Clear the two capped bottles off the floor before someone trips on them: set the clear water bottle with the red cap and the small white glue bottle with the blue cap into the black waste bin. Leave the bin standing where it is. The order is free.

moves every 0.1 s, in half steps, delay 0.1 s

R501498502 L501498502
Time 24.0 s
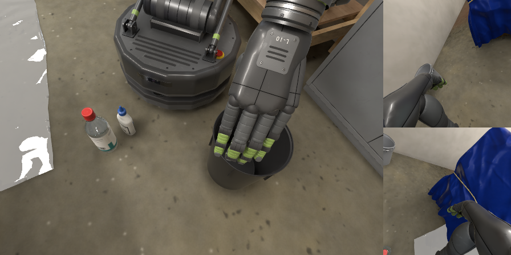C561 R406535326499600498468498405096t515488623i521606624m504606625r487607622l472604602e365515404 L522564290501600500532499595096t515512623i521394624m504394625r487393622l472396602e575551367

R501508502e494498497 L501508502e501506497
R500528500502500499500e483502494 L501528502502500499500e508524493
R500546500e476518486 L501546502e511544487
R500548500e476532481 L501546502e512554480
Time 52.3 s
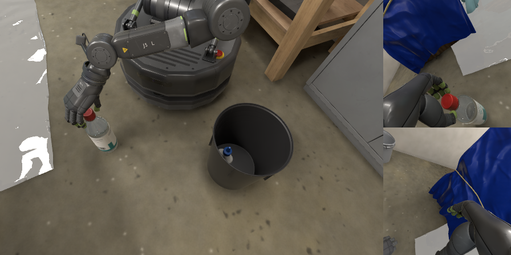C561 R406544326499600498468498405096t515488623i521606624m504606625r487607622l472604602e359519400 L432639336501600499576500565038t515477623i521425625m504423625r488424622l472423610e526571367

Lt500499501i500504500m500505500r500505500l500504500
Li500506500m500506500l500504500
Lt500496500i500506500m500506500r500505500l500504500
Lt500496500i500501500m500505500r500505500l501505500
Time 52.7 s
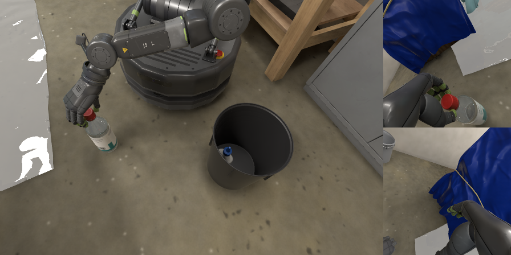C561 R406544326499600498468498405096t515488623i521606624m504606625r487607622l472604602e359519400 L432639336501600499576500565031t515476624i521430626m504430626r488430622l472427610e526571367

Lt500501500m500506500r500505500
Lt500498499i500504499m500502499r500506500l500506500
Lt501485496i499512497m500504498r500505500l500506500
Lt502473491i499516496m500506497
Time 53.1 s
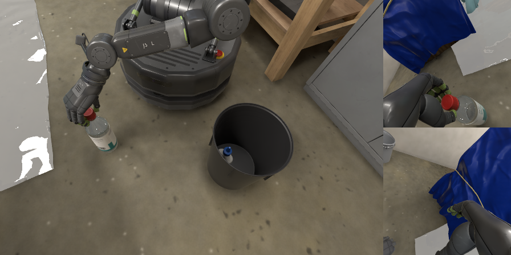C561 R406544326499600498468498405096t515488623i521606624m504606625r487607622l472604602e359519400 L432639336501600499576500565030t515476624i521431626m504432626r488436622l472433610e526571367

Lt503471490i499516495m500507497
Li500517495m500508497
Li500518495
Lt503473490
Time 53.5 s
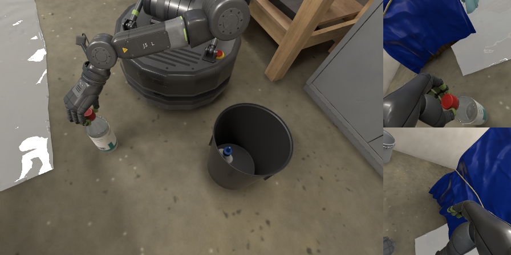C561 R406544326499600498468498405096t515488623i521606624m504606625r487607622l472604602e359519400 L432639336501600499576500565026t515473624i521430626m504432625r488438622l473436610e526571367

Lt503472490i499519494m501509497
Li498520494
L501496502t503471489
L501494502
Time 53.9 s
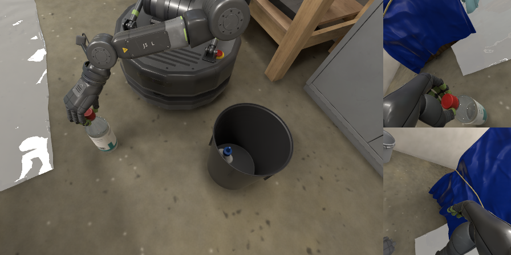C561 R406544326499600498468498405096t515488623i521606624m504606625r487607622l472604602e359519400 L432639336501600499576500565026t515472624i521430626m504432625r488438622l473436610e526571367

L501490502
L500482500
L500474500
L498468501
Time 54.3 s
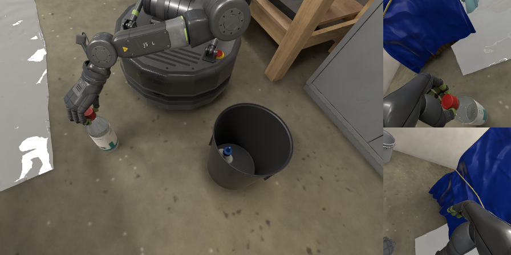C561 R406544326499600498468498405096t515488623i521606624m504606625r487607622l472604602e359519400 L433638336501600499576500565026t515472624i521430626m504432625r488438622l473436610e527572367

L501466502
L500460500
L500462500
L500472500
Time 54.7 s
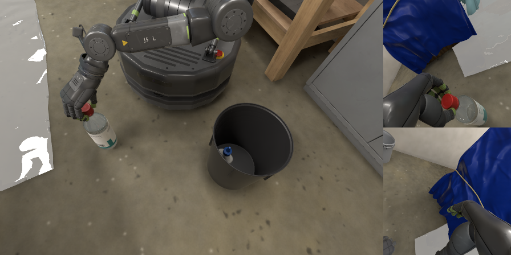C561 R406544326499600498468498405096t515488623i521606624m504606625r487607622l472604602e359519400 L433631336501600499576500565026t515472624i521430626m504432625r488438622l473436610e528572367

L500486500
hold
hold
hold
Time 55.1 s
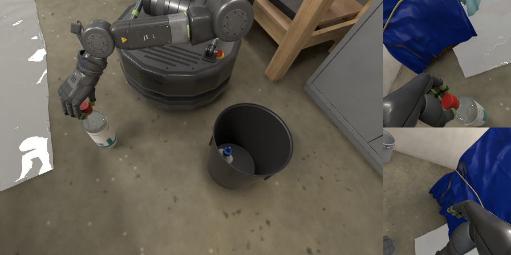C561 R406544326499600498468498405096t515488623i521606624m504606625r487607622l472604602e359519400 L433630336501600499576500565026t515472624i521430626m504432625r488438622l473436610e528572367

hold
hold
hold
hold
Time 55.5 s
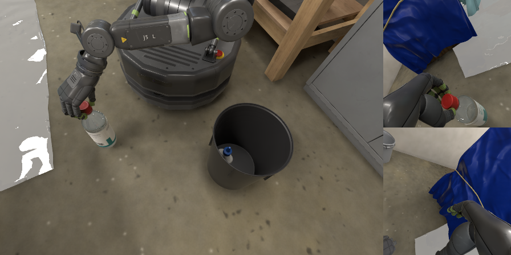C561 R406544326499600498468498405096t515488623i521606624m504606625r487607622l472604602e359519400 L432630336501600499576500565026t515472624i521430626m504432625r488438622l473436610e528572367

L500488500
L500482500
L500474500
L500468500
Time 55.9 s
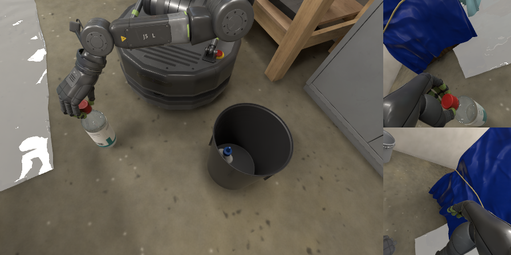C561 R406544326499600498468498405096t515488623i521606624m504606625r487607622l472604602e359519400 L432629336501600499576500565026t515472624i521430626m504432625r488438622l473436610e528572367

L502460499
L505454497
L509446495e509496483
L512442493
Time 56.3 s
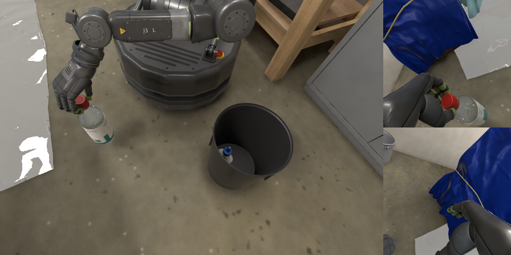C561 R406544326499600498468498405096t515488623i521606624m504606625r487607622l472604602e359519400 L433620336501600499576500565026t515472624i521430626m504432625r488438622l473436610e530572365

L516436491
L519432489
L525424484
L535422480
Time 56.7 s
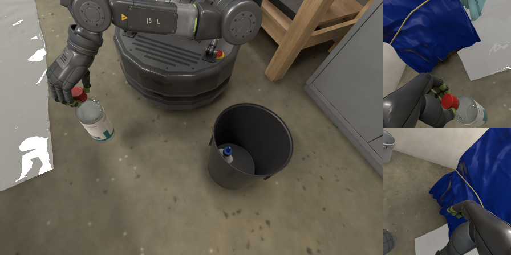C561 R406544326499600498468498405096t515488623i521606624m504606625r487607622l472604602e359518400 L436610334501600499576500565026t515472624i521430626m504432625r488438622l473436610e532571363

L543422478
L549424477e530490467
L550428474
L549430473
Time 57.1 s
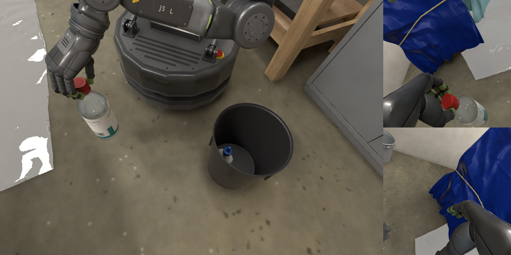C561 R406544326499600498468498405096t515488623i521606624m504606625r487607622l472604602e359518400 L445596329500600499576500565026t515472624i521430626m504432625r488438622l473436610e537570359

L550436474
L552438473
L555442471
L556442469
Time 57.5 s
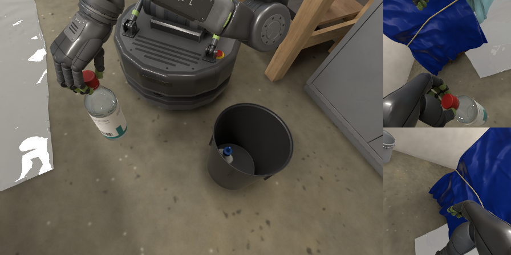C561 R406544326499600498468498405096t515488623i521606624m504606625r487607622l472604602e359518400 L455584324501600499576500565026t515472624i521430626m504432625r488438622l473436610e543568354

L559444467i499521493
L563446465
L565452465e548476471
L567454464
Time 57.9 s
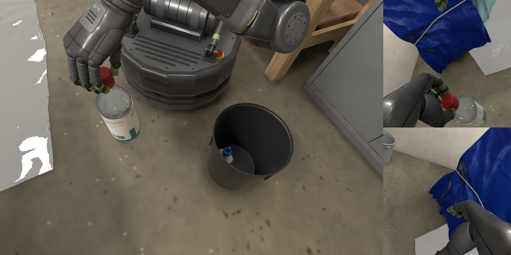C561 R406544326499600498468498405096t515488623i521606624m504606625r487607622l472604602e359518401 L468573316501600499576500565026t515472624i520430626m504432625r488438622l473436610e554564347

L567458464
L570460465
L573464470
L577464473
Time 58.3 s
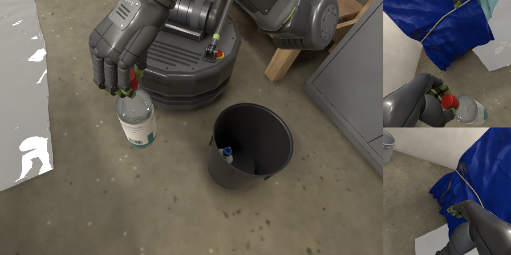C561 R406544326499600498468498405096t515488623i521606624m504606625r487607622l472604602e359518401 L480567310501600499576500565026t515472624i520430626m504432625r488438622l473436610e562560345

L576468476
L576472476
L576476480
L580478487
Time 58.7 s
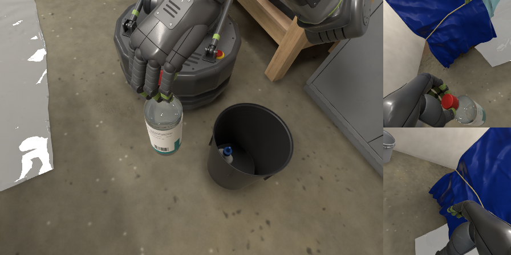C561 R406544326499600498468498405096t515488623i521606624m504606625r487607622l472604602e359518401 L495562305501600499576500565026t515472624i520430626m504432625r488438622l473436610e575554346

L583482492
L585486496
L584490499
L584492503
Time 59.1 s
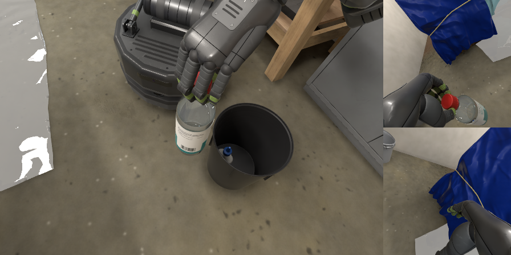C561 R406544326499600498468498405096t515488623i521606624m504606625r487607622l472604602e359518401 L514560304500600499576500565026t515472624i520430626m504432625r488438622l473436610e594544355

L583492508
L582490511e552466565
L580492512
L583494513
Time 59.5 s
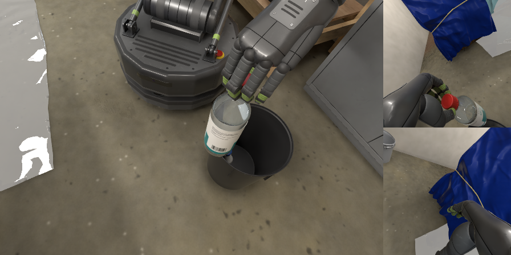C561 R406544326499600498468498405096t515488623i521606624m504606625r487607622l472604602e359518401 L528560305500600499576500565026t515472624i520430626m504432625r488438622l473436610e604538364

L582494516
L584494519
L581498521
L579502522
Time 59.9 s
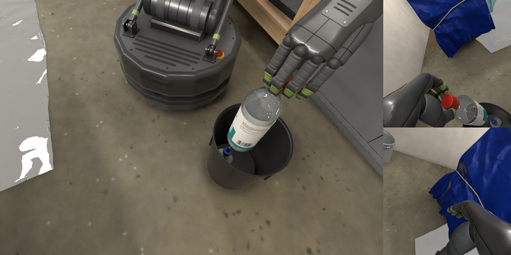C561 R406544326499600498468498405096t515488623i521606624m504606625r487607622l472604602e359518401 L545560309500600499576501565026t515472624i520430626m504432625r488438622l473436610e607537381

L575506522
L568508524502500499500
L561512523
L554516522
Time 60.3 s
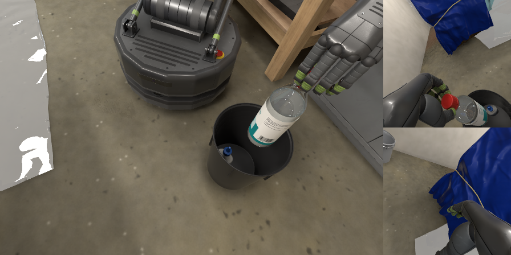C561 R406544326499600498468498405096t515488623i521606624m504606625r487607622l472604602e359519400 L559562313500600499576500565026t515472624i520430626m504432625r488438622l473436610e606539394

L540520519
L528524514
L518524508t503472490m500510496
L509522504
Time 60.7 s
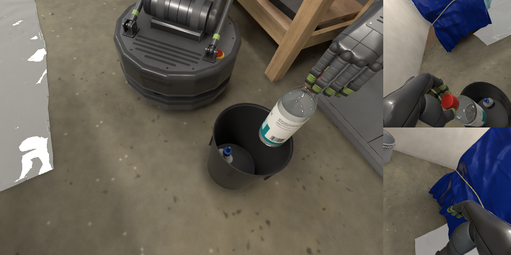C561 R406544326499600498468498405096t515488623i521606624m504606625r487607622l472604602e359519400 L567568316500600500576500565026t515472624i520430626m504432625r488438622l473436610e603540402

L504516503
L501508502
hold
hold
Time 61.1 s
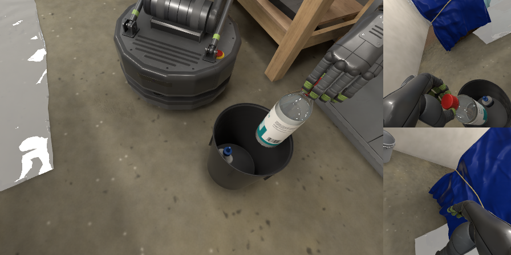C561 R406544326499600498468498405096t515488623i521606624m504606625r487607622l472604602e359519400 L568572316501600500576500565026t515473624i520430626m503433625r488438622l473436610e602541404

hold
hold
hold
hold
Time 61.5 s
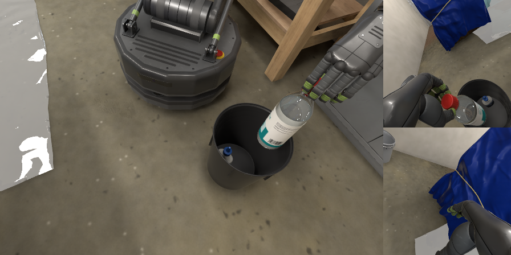C561 R406544326499600498468498405096t515488623i521606624m504606625r487607622l472604602e359519400 L568572316501600500576500565026t515473624i520430626m503433625r488438622l473436610e602541404

hold
hold
hold
hold
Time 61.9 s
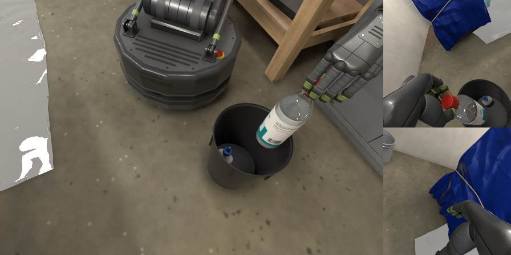C561 R406544326499600498468498405096t515488623i521606624m504606625r487607622l472604602e359519400 L568572316501600500576500565026t515473624i520430626m503433625r488438622l473436610e602541404

hold
hold
hold
hold
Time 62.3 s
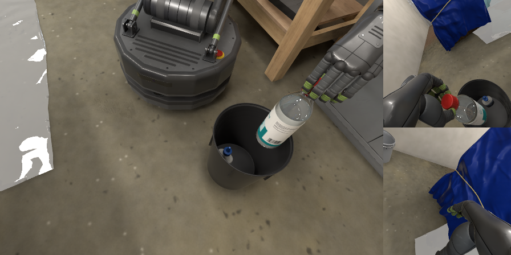C561 R406544326499600498468498405096t515488623i521606624m504606625r487607622l472604602e359519400 L568572316501600500576500565026t515473624i520430626m503433625r488438622l473436610e602541404

hold
hold
hold
hold
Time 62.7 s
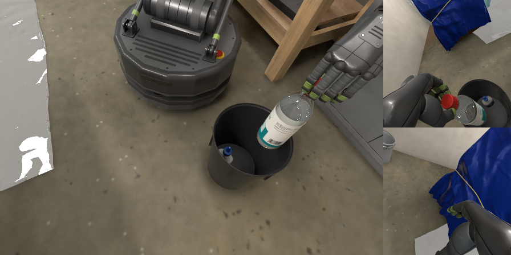C561 R406544326499600498468498405096t515488623i521606624m504606625r487607622l472604602e359519400 L568572316501600500576500565026t515473624i520430626m503433625r488438622l473436610e602541404

L498504501
L498514501
L498524501
L497532504
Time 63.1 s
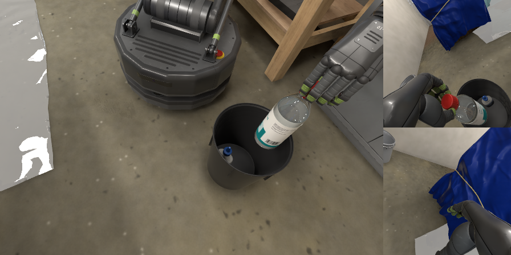C561 R406544326499600498468498405096t515488623i521606624m504606625r487607622l472604602e359519400 L568576316501600500576500565026t515473624i520430626m503433625r488438622l473436610e601542404

L496544505
L496554505
L495560503e477524508
L495562503t502472490i500521493m501509497
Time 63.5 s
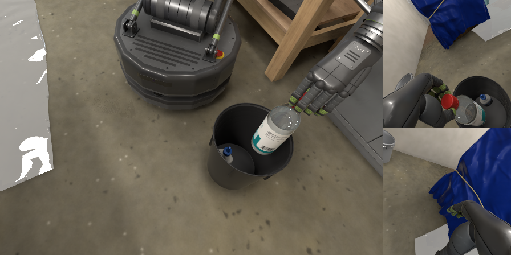C561 R406544326499600498468498405096t515488623i521606624m504606625r487607622l472604602e359519400 L567585317501600500576499565026t515473624i520430626m503433625r488438622l473436610e599544406

L497558502
L497554504
L498552505
L498554505
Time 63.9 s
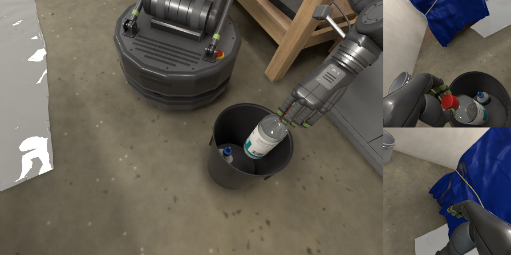C561 R406544326499600498468498405096t515488623i521606624m504606625r487607622l472604602e359519400 L567599317501600500576499565026t514473624i522431625m503432625r488438622l473436610e595548407

L499556503
L501560502
L501560502
L500560500
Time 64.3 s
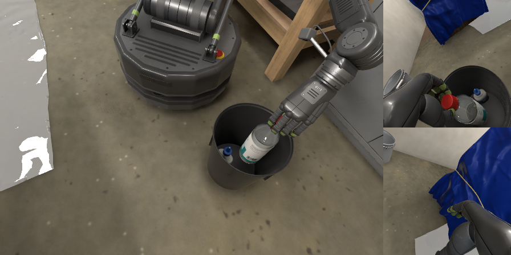C561 R406544326499600498468498405096t515488623i521606624m504606625r487607622l472604602e359519400 L567611318500600500576500565026t513473624i522431625m503432625r488438622l473436610e592551407

L501558497
L501558497e476524486
L502550499t505472490
L503540501
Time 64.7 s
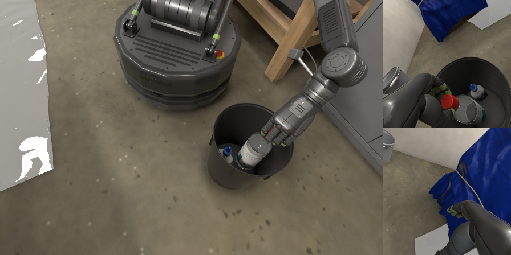C561 R406544326499600498468498405096t515488623i521606624m504606625r487607622l472604602e359519400 L567625317500600500576500565026t513473624i522431625m503432625r488438622l473436610e588555405

L502526499
L499518498
L497506499
hold
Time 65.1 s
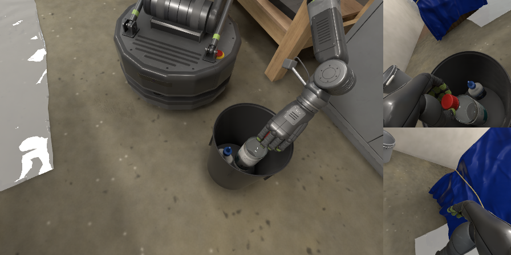C561 R406544326499600498468498405096t515488623i521606624m504606625r487607622l472604602e359519400 L567631317500600500576500565026t514473624i522431625m503433625r488438622l473436610e585558403

hold
hold
hold
hold
